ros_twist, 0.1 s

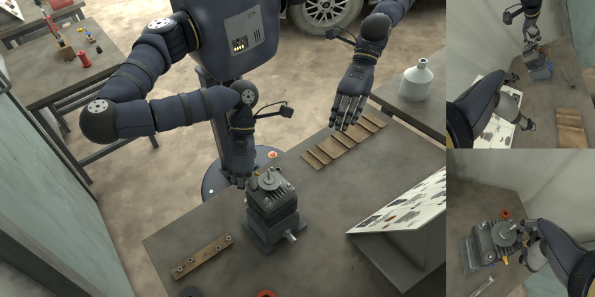R 453 -235 208, 0 0 -100, 71 -71 0, 0, tips 8 38 105, 27 56 107, 7 45 71, -10 41 64, -21 41 57. L 440 75 248, 3 -19 -98, -47 87 -18, 96, tips 15 14 122, 21 -109 123, 4 -109 124, -13 -109 121, -28 -107 100. Base. Camera 896 -456 894, -63 25 -74, 52 84 -16

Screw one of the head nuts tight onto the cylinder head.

right_twist: {linear: {x: 0.000, y: 0.000, z: 0.000}, angular: {x: 0.00, y: 0.00, z: 0.00}}
right_gripper: {position: 0.001}
right_thumb: {thumb_x: 0.000, thumb_y: 0.000, thumb_z: 0.000}
right_index: {index_x: 0.000, index_y: 0.000, index_z: 0.000}
right_middle: {middle_x: 0.000, middle_y: 0.000, middle_z: 0.000}
right_ring: {ring_x: 0.000, ring_y: 0.000, ring_z: 0.000}
right_little: {little_x: 0.000, little_y: 0.000, little_z: 0.000}
left_twist: {linear: {x: 0.000, y: 0.000, z: 0.000}, angular: {x: 0.00, y: 0.00, z: 0.00}}
left_gripper: {position: 0.096}
left_thumb: {thumb_x: 0.000, thumb_y: 0.000, thumb_z: 0.000}
left_index: {index_x: 0.000, index_y: 0.000, index_z: 0.000}
left_middle: {middle_x: 0.000, middle_y: 0.000, middle_z: 0.000}
left_ring: {ring_x: 0.000, ring_y: 0.000, ring_z: 0.000}
left_little: {little_x: 0.000, little_y: 0.000, little_z: 0.000}
cmd_vel: {linear: {x: 0.000, y: 0.000}, angular: {z: 0.00}}
